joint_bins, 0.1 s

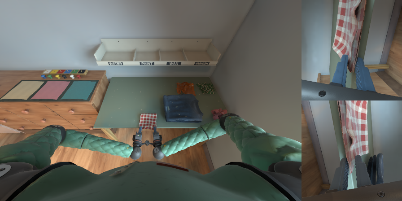R joints 44 30 -121 111 -44 -94 22, 479 -34 769, 95 10 -28, 27 9 96, 15. L joints 36 39 -111 113 -51 -86 18, 480 90 770, 96 -10 -28, -27 10 -96, 16. Torso joints 869. Base. Head 0 52. Camera 135 1 1621, 61 0 -79, 0 -100 0

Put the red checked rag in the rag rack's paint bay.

128 128 128 128 128 128 128 20 128 128 128 128 128 128 128 19 128 128 128 128 128 128
